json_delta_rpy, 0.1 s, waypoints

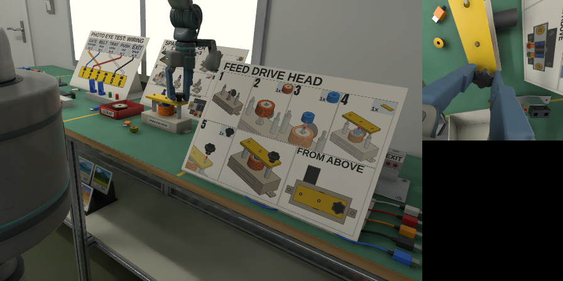R 622 6 115, 1 0 -100, 89 -46 1, 33. Base. Camera -149 -643 364, 77 53 -37, 59 -81 6

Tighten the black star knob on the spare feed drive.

{"arm": {"position": {"x": -2.0, "y": -2.2, "z": 1.8}, "rotation": {"roll": 0.0, "pitch": 0.1, "yaw": -6.9}, "grip": 0.32}}
